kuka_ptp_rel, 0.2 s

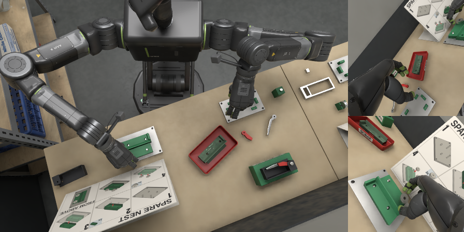R joints 128 49 -116 110 97 -44 14, 509 -138 59, 0 0 -100, 69 72 0, 42, tips 15 19 124, 24 75 125, 6 75 125, -10 41 66, -21 40 59. L joints 138 75 -80 140 100 -95 62, 330 246 192, 0 0 -100, -100 8 0, 52, tips 15 -13 124, 23 -80 125, 6 -81 125, -10 -41 66, -21 -39 59. Torso joints 180. Base. Camera 574 45 1009, -23 0 -97, -1 100 0

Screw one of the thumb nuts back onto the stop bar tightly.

R: PTP_REL {A1 -6.37, A2 -0.18, A3 6.89, A4 -6.58, A5 13.57, A6 -5.94, A7 -27.36}
R: GRIP(41.9)
L: GRIP(51.6)
